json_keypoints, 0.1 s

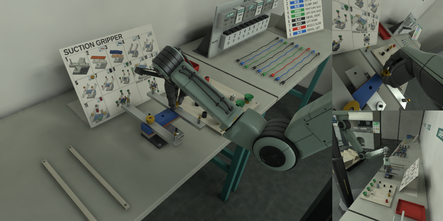R 278 -533 109, -5 -1 -100, -69 -72 4, 20, tips 18 37 149, 31 77 150, 8 74 150, -14 52 67. Base. Camera 611 143 669, -32 -71 -62, -93 36 6
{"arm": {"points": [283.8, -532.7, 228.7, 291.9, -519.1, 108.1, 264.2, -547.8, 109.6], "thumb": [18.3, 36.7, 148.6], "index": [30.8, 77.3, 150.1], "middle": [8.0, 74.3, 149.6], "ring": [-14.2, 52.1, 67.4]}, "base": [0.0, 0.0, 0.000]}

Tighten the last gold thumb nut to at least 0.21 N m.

{"arm": {"points": [286.0, -534.4, 229.5, 295.5, -522.9, 108.7, 263.1, -546.7, 110.6], "thumb": [18.3, 36.0, 149.2], "index": [30.8, 78.2, 150.1], "middle": [8.0, 75.3, 149.6], "ring": [-14.3, 52.2, 67.5]}, "base": [0.1, 0.0, 0.000]}
